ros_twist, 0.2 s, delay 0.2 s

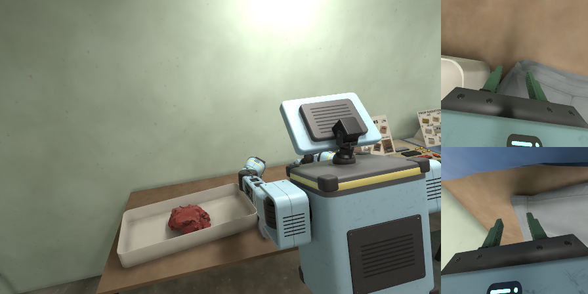R 713 -172 65, 40 36 -85, -90 0 -43, 50. L 703 163 67, 34 23 -91, 4 -97 -23, 50. Base. Camera -494 509 906, 91 -13 -40, -19 -98 -9

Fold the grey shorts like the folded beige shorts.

right_twist: {linear: {x: 0.000, y: -0.003, z: 0.002}, angular: {x: 0.00, y: 0.00, z: 0.00}}
right_gripper: {position: 0.050}
left_twist: {linear: {x: 0.000, y: 0.000, z: 0.000}, angular: {x: 0.00, y: 0.00, z: 0.00}}
left_gripper: {position: 0.050}
cmd_vel: {linear: {x: 0.000, y: 0.000}, angular: {z: 0.00}}
